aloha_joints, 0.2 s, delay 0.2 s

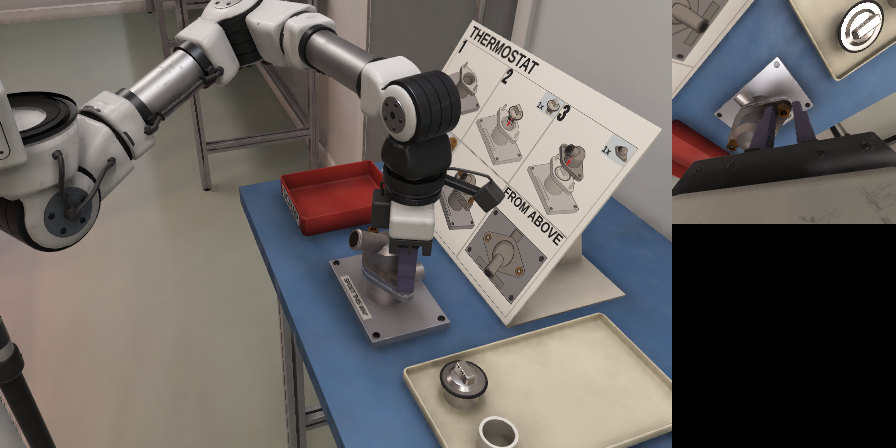R joints -25 109 82 113 70 89 -52, 601 -249 84, 0 0 -100, -61 -80 0, 24. Torso joints 558. Camera 231 -688 568, 42 69 -58, 86 -52 0
[-0.437, 1.900, 1.437, 1.973, 1.220, 1.556, -0.906, 0.22, 0.558]

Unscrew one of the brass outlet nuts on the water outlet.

[-0.417, 1.794, 1.371, 1.969, 1.288, 1.657, 0.048, 0.22, 0.558]
